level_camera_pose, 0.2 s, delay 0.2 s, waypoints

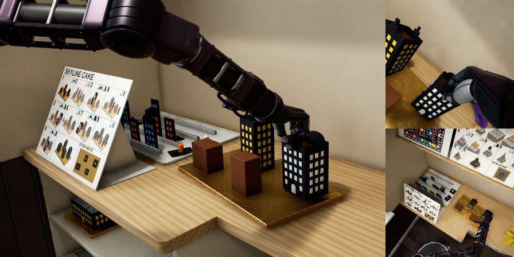R 193 345 906, 22 97 14, 79 -26 56, 0, tips 13 33 105, 20 46 106, 5 45 105, -9 34 50, -18 34 45. Base. Camera 486, -2 31 95, 100 8 0
R548586477522597514579474556000t500500500i500500500m500500500r500500500l500500500 B500500500

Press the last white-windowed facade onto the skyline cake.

R548587476522596514579474556001t501508497i499497499m500495498
